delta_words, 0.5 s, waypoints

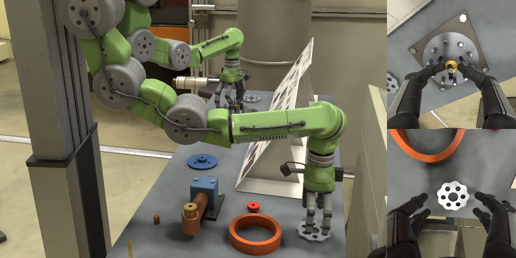R 281 644 895, 0 100 0, 15 0 99, 90, tips 18 -53 146, 18 53 147, -18 53 147, -18 -53 147. L 138 635 1661, 0 100 0, -72 0 -69, 21, tips 18 18 147, 18 -19 146, -18 -59 147, -18 59 146. Base. Camera 699, -1 41 91, 100 2 0

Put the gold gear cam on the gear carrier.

R right 0 open 1t500499500i500501500m500501500r500499500 L down 13 tipaway 0 close 15t500493497i500510496m500500500r500500500 B500500500
